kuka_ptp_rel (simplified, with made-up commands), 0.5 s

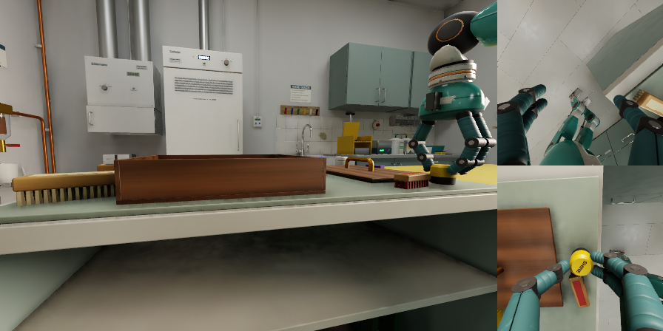R joints 113 100 -78 98 -76 91 20, 491 -434 910, 0 0 -100, -100 -7 0, 28, tips 0 -22 145, 12 22 146, -12 23 146. L joints 125 113 -74 118 -66 102 -11, 384 396 986, 0 0 -100, 69 -73 0, 100, tips 0 59 146, 12 -58 147, -12 -58 147. Torso joints 355. Base. Camera 182 -13 941, 99 -14 -9, -14 -99 0

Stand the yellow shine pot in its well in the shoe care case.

R: PTP_REL {A1 6.88, A2 -2.30, A3 1.93, A4 -2.82, A5 1.49, A6 9.20, A7 -0.38}
R: GRIP(13.1)
L: PTP_REL {A1 -0.33, A2 -0.02, A3 -0.34, A4 0.13, A5 -0.19, A6 -0.46, A7 -0.07}
L: GRIP(100.5)
SET_torso({t1 2.3})
